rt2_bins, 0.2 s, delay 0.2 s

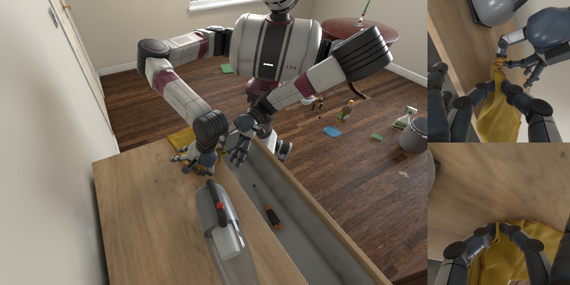R 556 -142 218, -5 -21 -98, -20 -95 22, 0, tips 0 -12 146, 23 98 134, 0 6 148, -23 98 133. L 462 -80 255, 76 -49 -42, 5 -60 80, 0, tips 0 11 146, 23 -78 145, 0 -7 148, -23 -77 145. Camera 962 45 826, -65 -21 -73, -31 95 0

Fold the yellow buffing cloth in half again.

0 121 119 144 138 125 125 255 128 128 128 128 124 130 128 128 128 128 125 130 121 123 138 149 114 104 255 128 128 128 128 128 128 128 128 128 128 128 128
